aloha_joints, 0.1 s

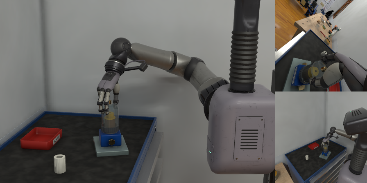R joints 148 84 53 113 -58 -77 -32, 400 -238 134, 0 -2 -100, 47 88 -2, 49, tips 14 9 105, 20 70 105, 5 71 105, -8 36 47. Torso joints 772. Base. Camera 331 1064 532, -1 -97 -25, -100 1 0
[2.588, 1.474, 0.929, 1.975, -1.014, -1.342, -0.563, 0.61, 0.014, 0.009, 0.105, 0.020, 0.070, 0.105, 0.005, 0.071, 0.105, -0.008, 0.036, 0.047, 0.772, 0.000, 0.000, 0.000]

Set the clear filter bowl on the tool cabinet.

[2.395, 1.246, 0.981, 1.699, -0.681, -1.585, -1.300, 0.42, 0.013, 0.026, 0.102, 0.019, 0.060, 0.104, 0.005, 0.060, 0.103, -0.008, 0.036, 0.047, 0.771, 0.000, 0.000, 0.000]
